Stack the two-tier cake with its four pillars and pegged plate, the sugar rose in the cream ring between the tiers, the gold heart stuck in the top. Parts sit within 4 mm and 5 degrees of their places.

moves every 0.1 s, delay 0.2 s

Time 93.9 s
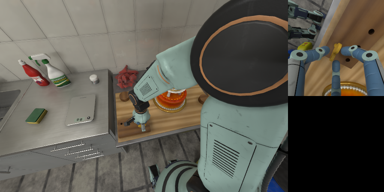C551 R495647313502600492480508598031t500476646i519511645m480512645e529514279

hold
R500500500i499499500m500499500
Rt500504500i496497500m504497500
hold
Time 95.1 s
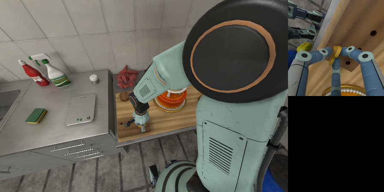C551 R495649313502600492480508598016t500484646i514508647m486508647e527515281

Rt500504501i495497500m504497500
Rt500499500i499500500m505497500
Ri500500499m505497499
Rm506496499
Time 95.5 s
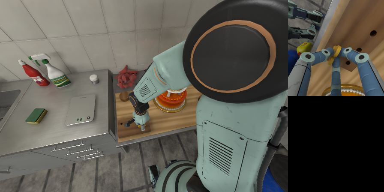C551 R495649313502600492480508598009t500487648i510506648m490506647e527515281

Rt500505498i496497498m503498498
Rt500509497i492495496m505496496
Rt500512495i489493494m508494494
R500496500i490493494m509493493
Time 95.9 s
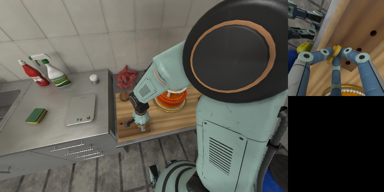C551 R495649313502600492480508598006t500486647i508506646m493505647e527515281

R499489501
R500481501m509493494
R501474501i492493495
R506468507
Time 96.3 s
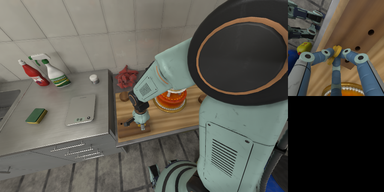C551 R495646313502600492480508598003t500487646i506505646m494505646e529514279

R512464515
R517463522
R521465525
R523467528i492492495m508492495
